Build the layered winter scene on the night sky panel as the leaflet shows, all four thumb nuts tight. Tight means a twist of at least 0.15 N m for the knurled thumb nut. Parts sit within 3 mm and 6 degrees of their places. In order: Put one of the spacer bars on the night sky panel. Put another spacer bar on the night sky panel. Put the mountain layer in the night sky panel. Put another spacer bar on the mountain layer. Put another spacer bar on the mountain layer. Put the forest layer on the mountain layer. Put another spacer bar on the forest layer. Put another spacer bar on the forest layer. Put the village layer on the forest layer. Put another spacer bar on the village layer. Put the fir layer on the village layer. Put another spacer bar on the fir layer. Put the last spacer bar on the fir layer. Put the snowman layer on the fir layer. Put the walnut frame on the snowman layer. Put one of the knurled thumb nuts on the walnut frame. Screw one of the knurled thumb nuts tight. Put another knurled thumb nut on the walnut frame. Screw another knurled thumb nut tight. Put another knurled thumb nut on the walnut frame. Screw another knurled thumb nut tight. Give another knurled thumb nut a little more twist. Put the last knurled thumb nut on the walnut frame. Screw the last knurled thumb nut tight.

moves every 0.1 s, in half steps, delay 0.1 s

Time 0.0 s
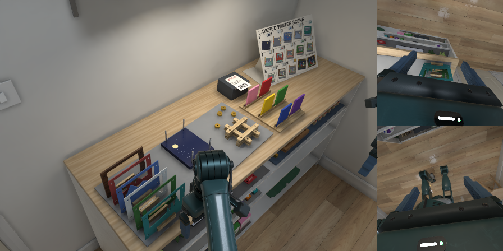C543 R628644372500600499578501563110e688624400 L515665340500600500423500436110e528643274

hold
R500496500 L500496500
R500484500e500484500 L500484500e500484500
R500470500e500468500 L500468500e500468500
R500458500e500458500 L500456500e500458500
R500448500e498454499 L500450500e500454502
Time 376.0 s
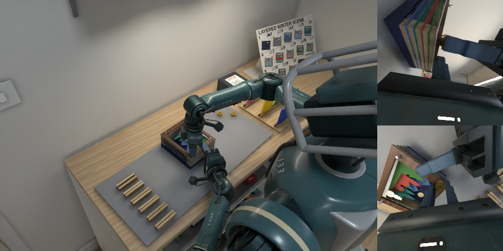C543 R509700426500600501509501400024e577647460 L520699436473505596498400505000e510709314

hold
hold
R499500502500506500500
R499500502500534500500
R499500502500564498500
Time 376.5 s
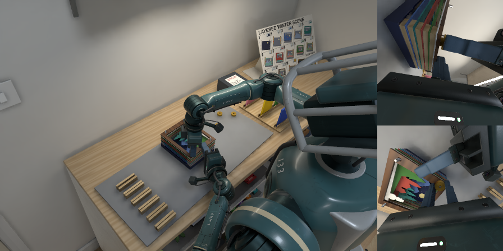C543 R509700426499600500501500400024e577647460 L520699436473505596498400505000e510709314

R500502500500576498506
R500502500502578500500
R500502500502578500500
R498500500500580500506
R498500500498580500506
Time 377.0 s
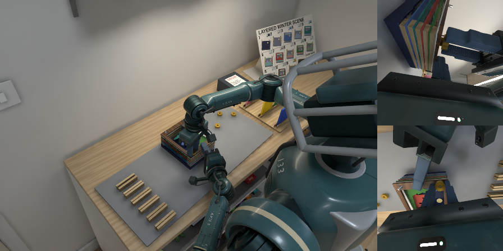C543 R509700426500600501434501424024e577648459 L520699436473505596498400505000e510709314

R500500500498580500500
R500502500500580500500
R500502500500578498500
R498502500498578499506
R499502502500580500506
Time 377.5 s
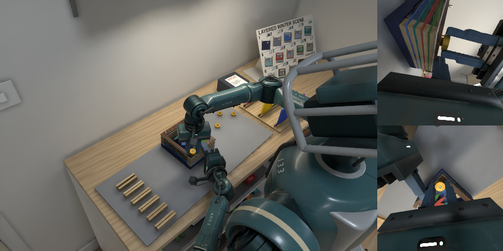C543 R509700426501600500401501490024e577650459 L520699436473505596498400505000e510709314

R499500502500580500500
R500500500500580500500
R498500500500574500500
R498500500500546500500
hold
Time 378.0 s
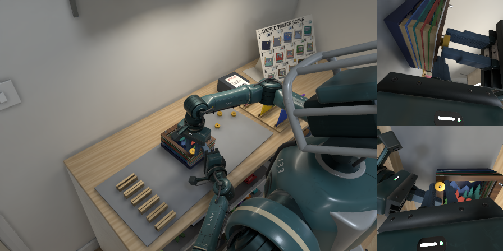C543 R510700427500600499418501557024e577652459 L520699436473505596498400505000e510709314

hold
hold
R500500500500500500515
R500500500500500500512
hold
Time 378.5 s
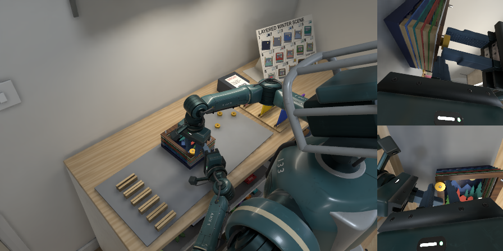C543 R510699426500600500419501559034e577652459 L520699436473505596498400505000e510709314

hold
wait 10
R499502502500486500500
R499502502500462500500
R498500500500446500500
R500500500500440500500
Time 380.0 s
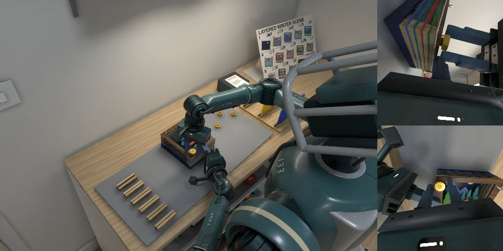C543 R510700427500600500410501543035e577652459 L520699436473505596498400505000e510709314

R500500500500438500500
R500502502500440500500
R500502502500440500500
R500500500500440500500
R498500500500440500500
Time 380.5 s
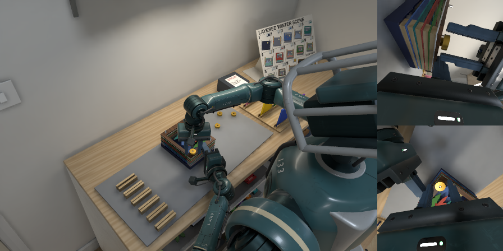C543 R509700427500600500401500486035e577650459 L520699436473505596498400505000e510709314

R498500500500440500500
R500500500500438500500
R500502500500440500500
R500502500500440500500
R500500500500440500500
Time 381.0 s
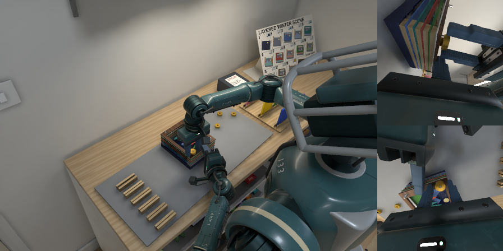C543 R509700426500600500425501434035e577649459 L520699436473505596498400505000e510709314

R500500502500440500500
R499500502500440500500
R498500500498440500500
R498502500498440500500
R500502500500440500500
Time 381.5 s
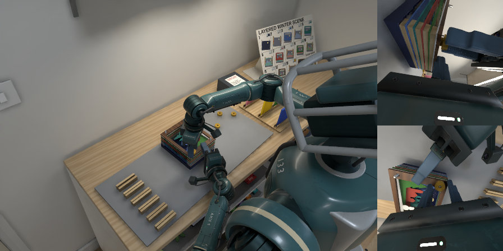C543 R509699426500600500474500403035e577648460 L520699436473505596498400505000e510709314

R500500500500440500500
R500500500500440500500
R500502502500440500500
R498502500500440500500
R498500500500440500500
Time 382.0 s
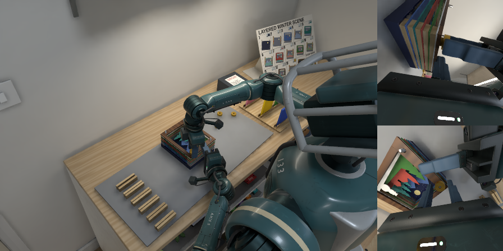C543 R509700426500600500531500405035e577647460 L520699436473505596498400505000e510709314

R498500500500440500500
R500500502500440500500
R500500502500440500500
R500500500500454500500
R500502500498478500500
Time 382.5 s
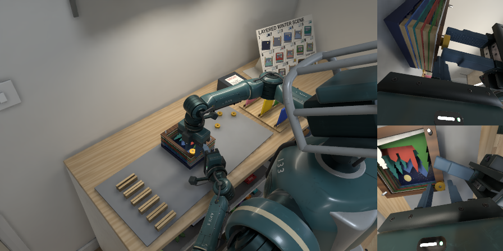C543 R510699426500600500577501437035e577646460 L520699436473505596498400505000e510709314

hold
hold
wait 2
R499500502
hold
hold
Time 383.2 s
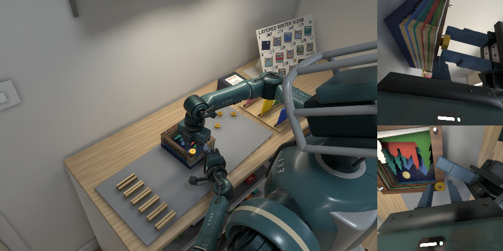C543 R510700426499600499581500441035e577646460 L520699436473505596498400505000e510709314

hold
R500500500500500500496
hold
R500502500500500500496
hold
R498502500500500500496
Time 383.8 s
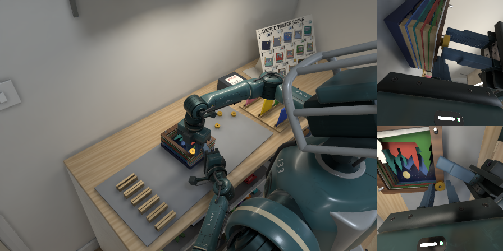C543 R510699426499600499581500441028e577646460 L520699436473505596498400505000e510709314

hold
R500500502500500500496
hold
hold
hold
hold
hold
hold
R498500500
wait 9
R500500500500518500500
R500500502500548500500
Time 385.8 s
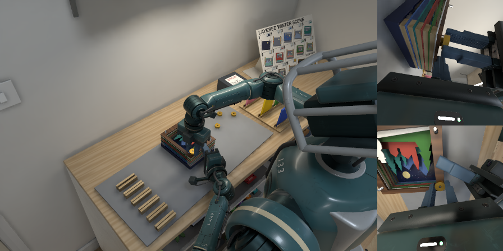C543 R510700426499600500581500441023e577646460 L520699436473505596498400505000e510709314

R500500502500568500500
R500500502500574500500
R498500500500574500500
R498502500500576498500
R499502502500574498500
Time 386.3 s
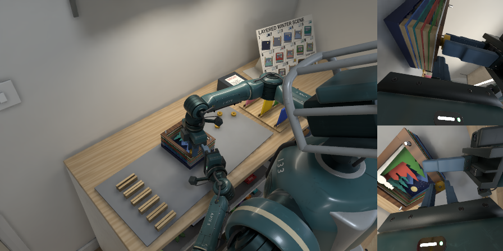C543 R509699426499600500534501406023e577647460 L520699436473505596498400505000e510709314

R500502502500574500500
R500502502500574500500
R500500500500470500500
R498500500
hold
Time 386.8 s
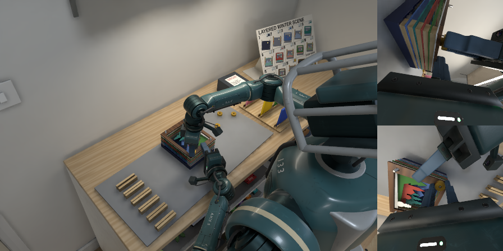C543 R509700426500600500495500400025e577648460 L520699436473505596498400505000e510709314

hold
hold
R500500500500500500514
R500500500500500500512
hold
hold
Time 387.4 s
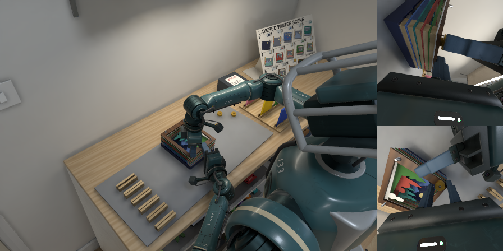C543 R509699426500600500505500400036e577647460 L520699436473505596498400505000e510709314

hold
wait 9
R499502502500486500500
R499502502500462500500
R499500502500444500500
R500500500500440500500
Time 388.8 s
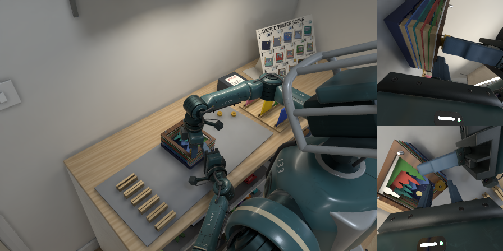C543 R509700426500600500524500403036e577647460 L520699436473505596498400505000e510709314

R500500500500440500500
R500500500500440500500
R500502502500454500500
R500502502500478500500
hold
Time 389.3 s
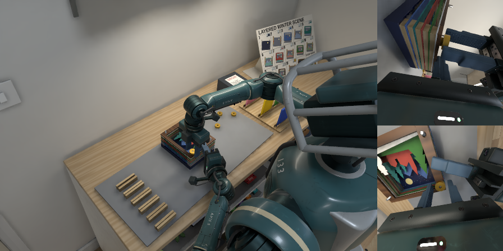C543 R509700426499600500568501426036e577646460 L520699436473505596498400505000e510709314

R498500500
hold
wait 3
R500500502500500500492
hold
hold
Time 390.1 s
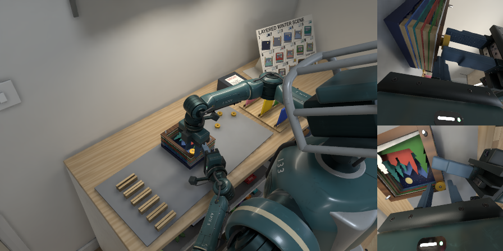C543 R509700426499600500568501427034e577646460 L520699436473505596498400505000e510709314

R498502500500500500492
hold
R498502500500500500492
hold
R498502500500500500492
hold
hold
R498500500
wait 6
R500500500
hold
hold
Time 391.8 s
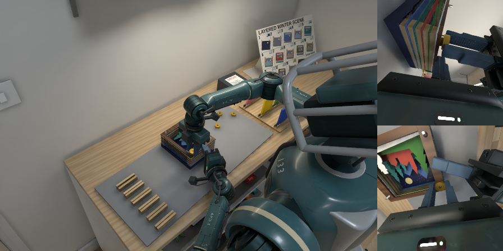C543 R510699426500600500568501427024e577646460 L520699436473505596498400505000e510709314

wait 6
R500500500500506500500
R500500500500514500500
R500500502498520500500
R500500502498518500500
R500500500500514500500
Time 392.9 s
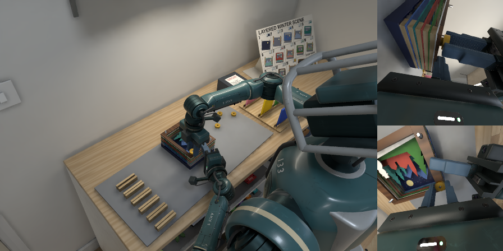C543 R510699426499600500561500420024e577646460 L520699436473505596498400505000e510709314

R498500500500510500500
R498500500500508500500
R500500500500508500500
R500500502500508500500
R500500502500508500500
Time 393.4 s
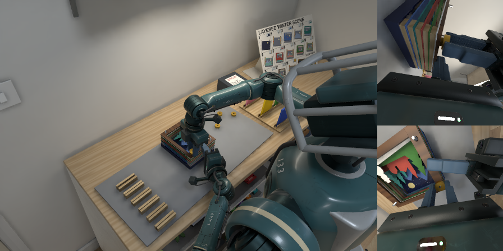C543 R509699426499600500554501416023e577647460 L520699436473505596498400505000e510709314

R500500500500508500500
R498500500500506500500
R498500500500510498500
R498500500500516500500
R500500500500520500500
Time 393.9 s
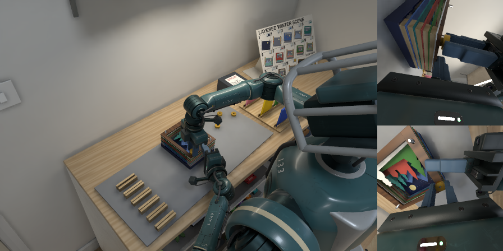C543 R509699426500600500546500411023e577647460 L520699436473505596498400505000e510709314

R500500502500522500500
R500500500500522500500
R498500500500520500500
R498502500500520500500
R500502500500522500500
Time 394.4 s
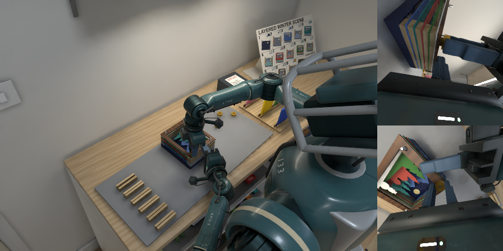C543 R509699426500600500528500404022e577647460 L520699436473505596498400505000e510709314

R500500500500500500500
hold
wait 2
R498500500500498500492
R498500500500498500514
hold
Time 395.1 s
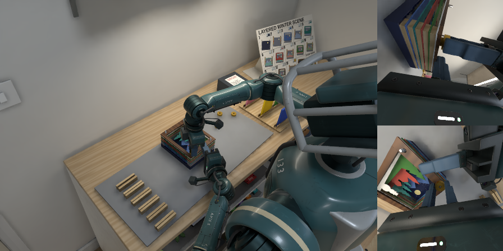C543 R509699426500600501525501403022e577647460 L520699436473505596498400505000e510709314

hold
R500502502
hold
hold
hold
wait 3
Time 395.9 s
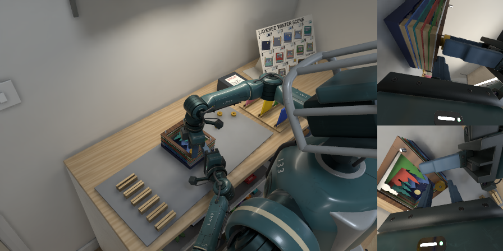C543 R509699426500600501526501403036e577647460 L520699436473505596498400505000e510709314

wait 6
R500484500
R500468502
R505462511500492500500
R512466522500484500500
R517482533500478500500
